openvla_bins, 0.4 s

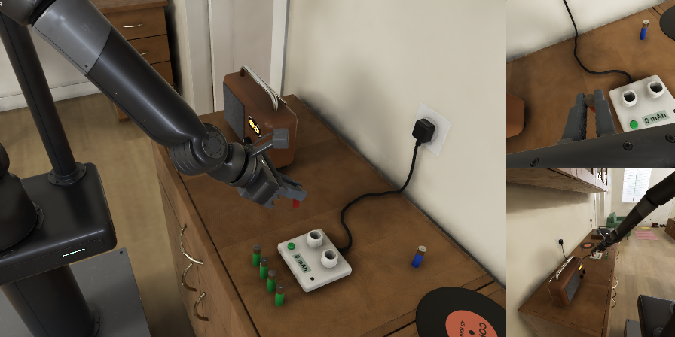R 82 41 748, 74 31 59, 32 62 -72, 13. Camera 620, 1 -77 -64

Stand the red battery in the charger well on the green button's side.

151 155 109 128 137 136 1
